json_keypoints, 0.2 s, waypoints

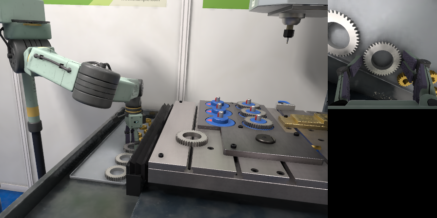R 523 163 658, 0 1 -100, -50 87 1, 89. Base. Camera 774 -747 1111, -14 95 -29, 99 16 4
{"arm": {"points": [522.4, 162.0, 778.5, 549.8, 115.6, 658.2, 495.2, 210.0, 658.8]}, "base": [0.0, 0.0, 0.000]}

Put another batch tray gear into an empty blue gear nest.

{"arm": {"points": [522.3, 162.0, 779.4, 544.8, 124.2, 659.2, 500.2, 201.3, 659.7]}}
